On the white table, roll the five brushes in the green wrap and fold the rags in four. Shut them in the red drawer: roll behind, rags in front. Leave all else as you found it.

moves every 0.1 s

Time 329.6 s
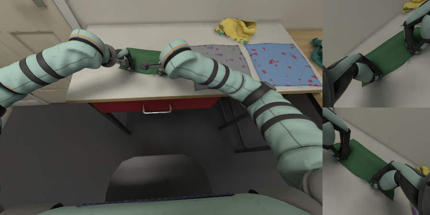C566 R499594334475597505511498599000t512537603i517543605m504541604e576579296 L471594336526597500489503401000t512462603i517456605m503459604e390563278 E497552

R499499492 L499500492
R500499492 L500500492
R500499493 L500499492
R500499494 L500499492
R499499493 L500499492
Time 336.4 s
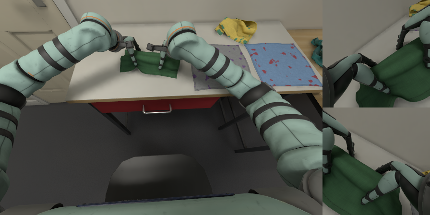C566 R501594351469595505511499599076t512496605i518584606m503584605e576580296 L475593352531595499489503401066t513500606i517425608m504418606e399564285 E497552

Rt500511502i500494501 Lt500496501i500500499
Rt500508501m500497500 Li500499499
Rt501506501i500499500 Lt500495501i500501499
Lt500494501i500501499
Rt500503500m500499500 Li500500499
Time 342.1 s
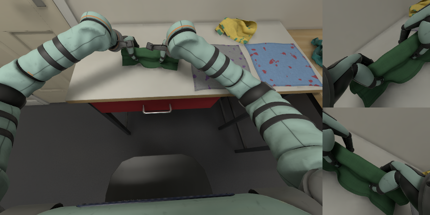C566 R501593351469595505511499599011t514529603i518553605m503554605e575579296 L476593352531595499489502401015t514474603i518448605m504445605e399564285 E497552

Li500505499m500502500
Rm500496499 Lt500495499i499506498m500502499
Lm500503499
hold
Rt500505499i500497499m500497499
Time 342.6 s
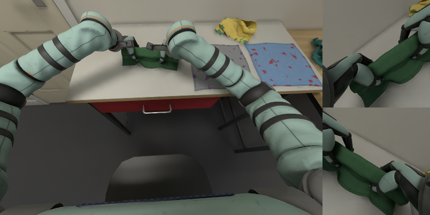C566 R501593351469595505511499599011t514529603i518552605m503554605e575579296 L476593352531595499489502401014t514473604i517448605m504446604e399564285 E497552

hold
hold
hold
hold
hold
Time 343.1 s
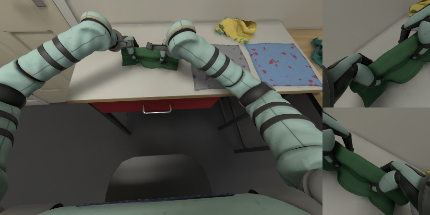C566 R501593351469595505511499599011t514529604i518552604m503554605e575579296 L475593352531595499489502401014t514474604i517448605m504446604e399564285 E497552

hold
hold
hold
hold
Rt500506498i500496499m500496499
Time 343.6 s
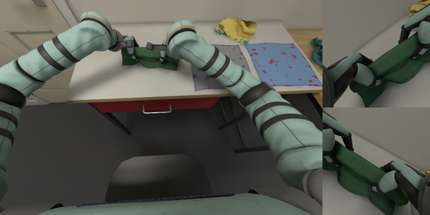C566 R501593351469595505511499599011t514529604i518553604m503554605e575579296 L475592352531595499489502401014t514473604i517448605m504446604e399564285 E497552

hold
Rt500508498i500495499
Rt500510497i500494498m500495498
Rt500512496i499493498
Rt501513495i499491497m500493498
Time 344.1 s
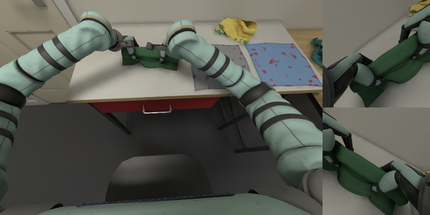C566 R501593351469595505511498599010t514530603i518552605m503553605e575579296 L475592352531595499489502401013t514473603i517449605m504446605e399564285 E497552

Rt501515495i499490497
Rt501514495
Ri500491497 Li500506499
R500499499t500513495i500490497m501493497 Lt500492498i500508498
R500497499501500500500 L500497499502500500500t500491497i500509497m500503499
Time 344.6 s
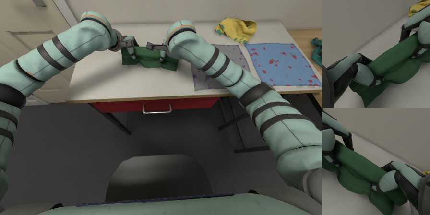C566 R501593351469595505511498599007t514532603i517551605m503552605e575579296 L475592352531595499489502401013t514473603i517449605m504446604e399564285 E497552

R501494499503500500500 L501494498504500499500t500488497i500510497m500504499
R501493499504500499500 L501493498504500499500t500491497i500509497
R500493499504500499500 L500492499504500500500t500494498i500507498m500502500
R500492500504500500500t500507498i500495499m500498500 L499492500504500500500t499496499i500505499
R501491501504500500500t499502500i500498500m500500501 L500491500504500499500
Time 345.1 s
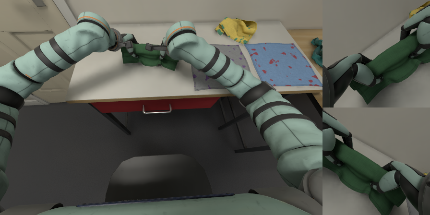C566 R501590351470595511511492599001t514534602i517549604m504548603e576579296 L476589352531595506489510401007t515469603i518451605m504449604e398564284 E497552

R501491502506499500500t499503499i500498499 L500491501506500499500t499495499i499506498m500501500
R501491503508499499500t499502500i500498499 L500491503508499500500t499496499i499505498
R501492504509499499500i500497499 L500492503509499500500i500505499
R501491504509498500500t500505499i500495499 L500493503509499499500t499494499i500506499m500501500
R501492504509498500500t500508497i500493498m500498499 L500494503509498499500t499493498i500507498m500502500
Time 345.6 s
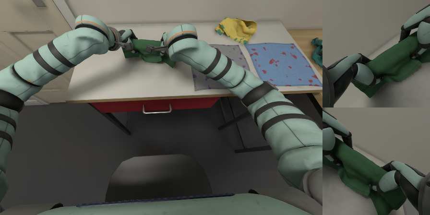C566 R501586354471593524509478597007t513531604i517552605m504549605e577579296 L476586355532593519490524403007t514470603i518452605m504450604e397566283 E497552

R501492504509499499500t500510497i500492498 L500493503509498499500t500490497i499509497m500503499
R501492504509499499500m500497499 L501493503509499499500t500488496i499510496m500504499
R501491504509498500500t500510497 L501492502509499499500
R501492503508498500500 L501492502509499499500t500493498i500507498m500501500
R501492503507499499500t500509497 L500493502508499499500
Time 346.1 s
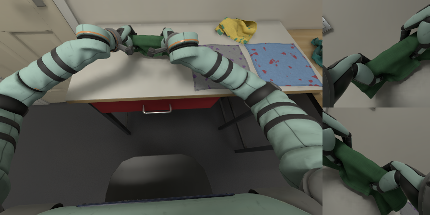C566 R501583357471588538506462592006t513532604i518552605m504549605e579578296 L476582357533587535493540408004t514469603i517453605m504452604e397570281 E497552

R501494501505499500500t500508498i500493498 L500495501
Rt500507498i500494498m500498499 Lt499497500i500505499
R501498499500500500500t500506498 Lt498498500i500504499m499500500
Rt500506498 Lt498499500i500503499
Rt500504499i499496499m500498500
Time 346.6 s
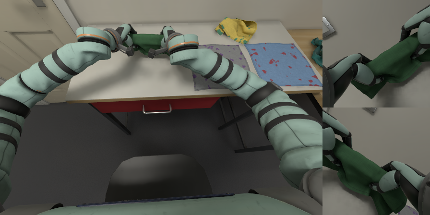C566 R501582358472586542505458591007t513531604i518552605m504549605e580578296 L476581358534586539494543410007t514471604i518452606m503451605e397571281 E497552

Rt500506498i499494498 Lt499499499
Rt500508498i499493498m500497499 Lt499499500
Lm501500500
Ri500494498 Lt499496499i499504499
Rt500506498i500495498m500498499
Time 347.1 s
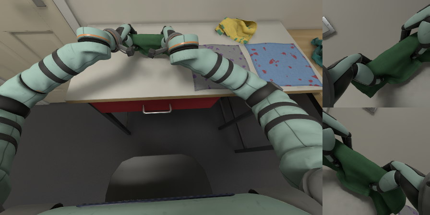C566 R501581358472586542505458591008t513530604i517552605m504549605e580578296 L476581358534586539494543410009t514472604i518452605m504451605e397571281 E497552

Rt500505499i500495499 Lm500501500
Rt500507498
Rt500509497i500493498m500497499
Rt500508498i500494498
Rt500507498i500495498
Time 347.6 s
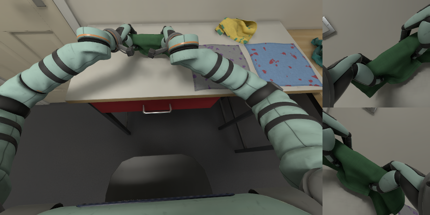C566 R501581358472586542505458591009t514529604i518552605m503550605e580578296 L476581358534586539494543410009t514472604i518451606m504450605e397571281 E497552

Rt500508498i500494498
Rt500509497i499493498
Rt500510497m500496499
hold
Rt500510497i500492498
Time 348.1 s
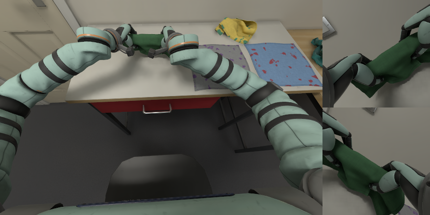C566 R501581358472586542505458591009t514530604i517552605m503550606e580578296 L476581358534586539494543410009t514472604i518451606m504450605e397571281 E497552

hold
Rt500509497i500493498
Rm500497498
Rt500508498i500494498
hold
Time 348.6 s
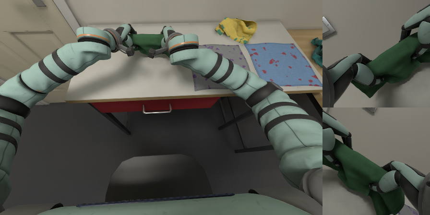C566 R501581358472586542505458591009t514530604i518552605m503550605e580578296 L476581358534586539494543410009t514472604i518451606m504450605e397571281 E497552

Rt500509498i500493498
Rt500510497i499493498
hold
Rt500509497
hold
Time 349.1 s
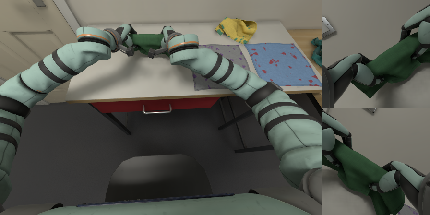C566 R501581358472586542505458591008t514530604i517552605m503550605e580578296 L476581358534586539494543410009t514472604i518451606m504451605e397571281 E497552

hold
Rt500510497
Ri500492498m501496499
hold
hold
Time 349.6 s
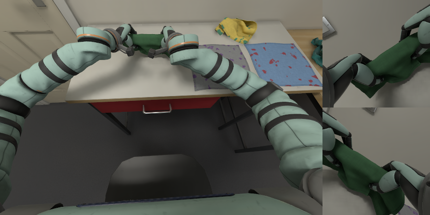C566 R501581358472586542505458591008t514530604i518552606m504550605e580578296 L476581358534586539494543410009t514472604i518451606m504451605e397571281 E497552

hold
Rt500509498i500493498
Rt500508498m500497499
Ri499494498
Rt500507498
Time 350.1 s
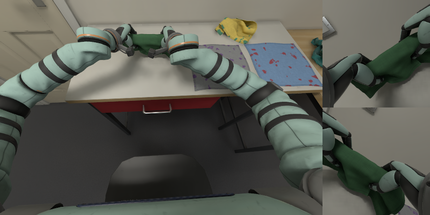C566 R501581358472586542505458591009t514530604i518552606m504550606e580578296 L476581358534586539494543410009t514472604i518451606m504451605e397571281 E497552

Rt500506499i499495499m500498499
Rt500505499
Ri500496499
Rt499502499i500498499m500499499
hold
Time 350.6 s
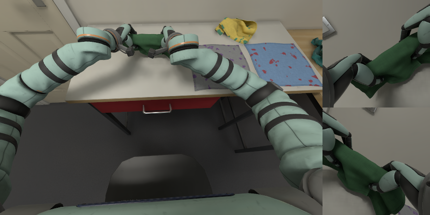C566 R501581358472586542505458591010t513529605i518553606m504550605e580578296 L476581358534586539494543410009t514472604i518451606m504451605e397571281 E497552

hold
Rt500506498i500495499m500497499
Rt500510497i500493498m500496499
Rt501514495i500490497m500495498
Rt501514496
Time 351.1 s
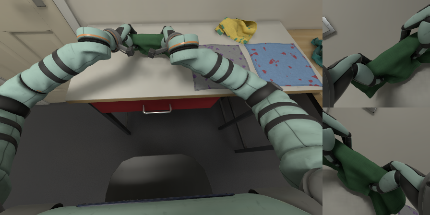C566 R501581358472586542505458591008t513529604i518552605m504549605e580578296 L476581358534586539494543410009t514472604i518451606m504451605e397571281 E497552

Rt501513496
hold
Rt500512496i499492497
Rt500511497i499492498
Rm500496499
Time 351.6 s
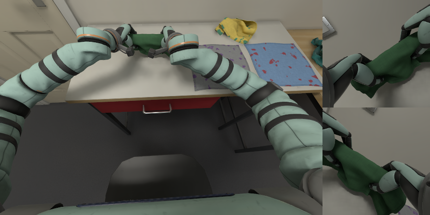C566 R501581358472586542505458591008t513530604i518552605m504549605e580578296 L476581358534586539494543410009t514472604i518451606m504451605e397571281 E497552

hold
Rt500510497i500493498
Rt500508498i500494498m500497499
Rt500507498i500495498
Rt500505499i499495499m500498499
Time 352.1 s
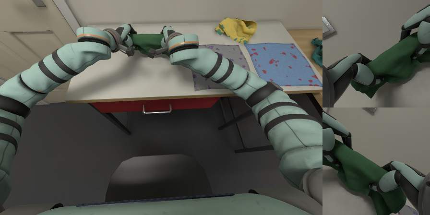C566 R501581358472586542505458591009t513530604i518552605m503550606e580578296 L476581358534586539494543410009t514472604i518452606m504451605e397571281 E497552

Rt500503499i500497499
Rt500504499
hold
Rt500506499i499496499
Rt500507498i499495499m500497499
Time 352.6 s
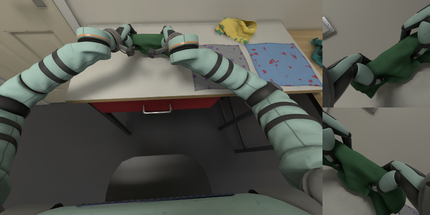C566 R501581358472586542505458591009t513529605i518552605m503550605e580578296 L476581358534586539494543410008t514472604i518452606m504451605e397571281 E497552

Rt500508498i499494499
Rt500507498i500495499
Rt500506499m500498499
Rt500505499i500496499
Rt500504499i500497499
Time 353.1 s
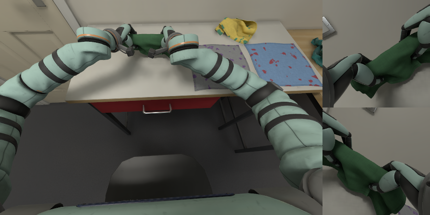C566 R501581358472586542505458591009t513529605i518552606m503550605e580578296 L476581358534586539494543410008t514472604i518452606m504451605e397571281 E497552

Rt500503499
hold
hold
Rt500505499
Rt500506499i500496499
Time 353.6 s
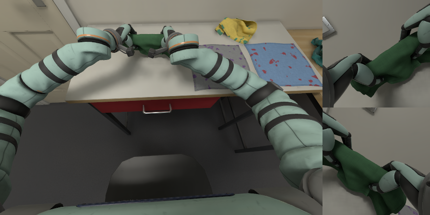C566 R501581358472586542505458591009t513529605i518552606m503550605e580578296 L476581358534586539494543410009t514472604i518452606m504451605e397571281 E497552

hold
Rt500505499
Rt500504499
Rt500503499i499497499
R500499501503500500500 L500499501503499500500
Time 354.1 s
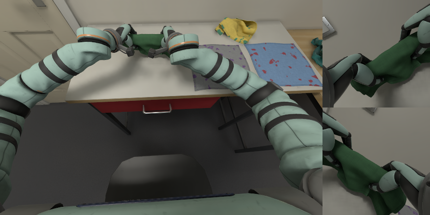C566 R501581358472586542505458591009t513529605i518552606m503550605e580578296 L476581358534586539494543410008t514472604i518452606m504451605e397571281 E497552

R499500506507499500500t499503499 L500500505507499500500
R499501509509498500500m500499500 L500501508509499500500
R500501509510498500500t500504499 L501501509510498500500
R501501509510499500500t500505499i500496499m501498499 L501501508510498500500
R500501509510499499500 L501500508510499499500
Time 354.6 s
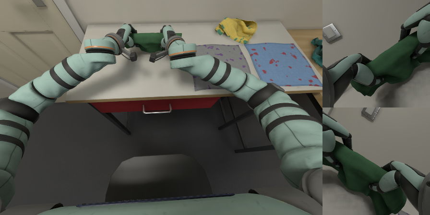C566 R501582363471579554503444583009t513529605i517552605m503550606e581579295 L476582363532578553497557418009t513472604i517452606m504451605e400577279 E497552

R500502504508498500500 L500502503508499499500
R500505495 L501505494504498500500
R501506489501499500500e505503496 L501506488
R502507488500499500500 L500506487500499500500
R502507488500499500500 L501506486500499500500t500495499
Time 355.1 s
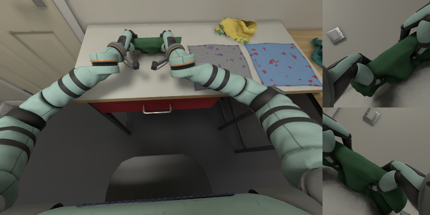C566 R501585362470575559501439579009t513529605i517552605m504550605e584581293 L476586361532574559499563422009t513472604i517452606m504451605e401584275 E497552

R500506487500499500500 L501506486
R500505486500499500500 L501505485500499500500
R501505485500499500500 L502505485
R501504484499499500500 L502505484499499500500e499505495
R500503483497498500500e504502497 L501503482497498500500
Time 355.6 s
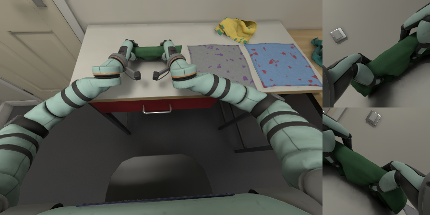C566 R501589354469575558499439579009t513529605i517552605m504550605e586585289 L476590353531574560501562422009t513473604i517452606m504451605e400588271 E497552

R501503483497499500500e504501497 L501502481496499501500
R502503482497499500500 L503502481496499501500
R501502484496499500500 L502502483496499500500
R500501489495499500500 L501501488495499500500t500496499
R500501492494499499500 L501500491494499500500
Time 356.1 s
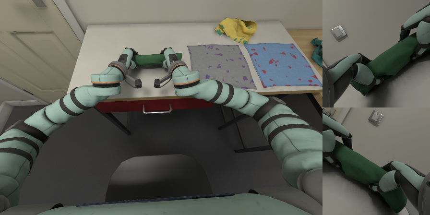C566 R502591346467579552498445583010t513529605i517552605m504550605e587587287 L477592344529579554502556417009t513472604i517452606m504451605e400591268 E497552

R500500493494498499500 L501501492494499500500
R500499494496499500500 L500501493496499500500
R500499497 Lt500494499
Li500506498
Lt500493498
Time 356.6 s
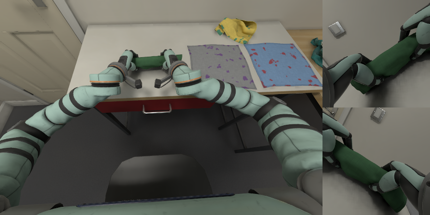C566 R502592344467582546496450586010t513529605i517552605m504550605e588587287 L477592342529582550503551414011t513473605i518451606m503449606e400591268 E497552

hold
hold
Lt500494499
R501499500 Lt500492498i499507498m500503499
Lt500491498i499508498
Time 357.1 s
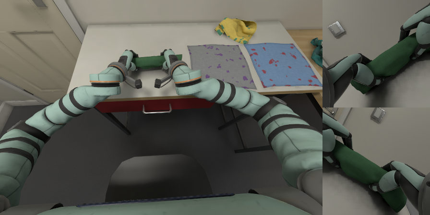C566 R502592344467582546496450586010t513529605i517552605m504550605e588587287 L477592342529582550503551414011t513474605i518451606m503449606e400591268 E497552

hold
Lt500492498i500507498
Lt500493499
Lt500495499i500506498m500502499
Lt499495499i500505498
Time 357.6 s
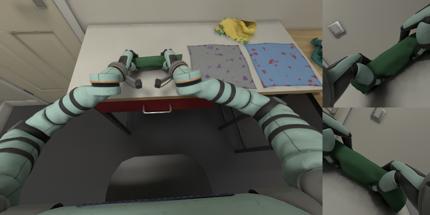C566 R502592345467582546496450586010t513529605i518552605m504550605e588587287 L477592342529582550503551414012t513474605i518451606m503449606e400591268 E497552

Lt499496499
Lt499497499i500504499m500501500
Lt499496499
Lt500494499i499505499m500502500
Lt500493498i499506498m500503499
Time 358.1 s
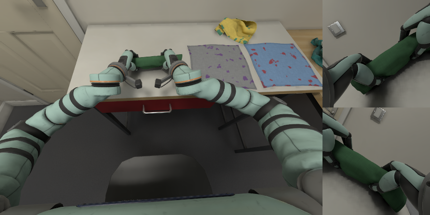C566 R502592345467582546496450586010t513529605i518552605m504550605e588587287 L477592342529582550503551414013t513475605i518450606m503449606e400591268 E497552

hold
Lt499494499
hold
Lt500492498i500507498
Lt500495499i500505499
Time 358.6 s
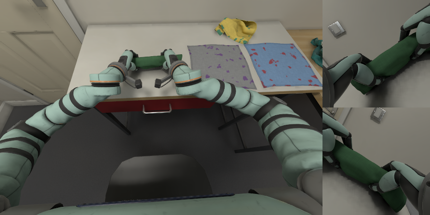C566 R502592345467582546496450586010t513529605i518552605m504550605e588587287 L477592342529582550503551414012t513474605i518451606m503449606e400591268 E497552

Lt499497499i500503499m500501499
hold
hold
Lt499495499i499505499m500502500
Lt500491498i499508498m500504499
